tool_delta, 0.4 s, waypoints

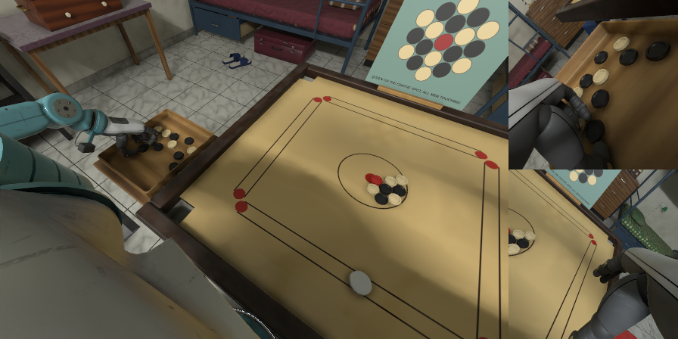R 399 276 52, 0 100 0, 67 0 74, 96, tips 15 -12 123, 21 106 124, 4 106 125. L -343 485 429, 0 100 0, -71 0 -70, 23, tips 16 -21 107, 17 -73 107, 6 -45 64. Camera 1146, 0 81 59, 100 0 0

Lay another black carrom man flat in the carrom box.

R500500500 L500500479500500500501t500500500i500500500m500501504
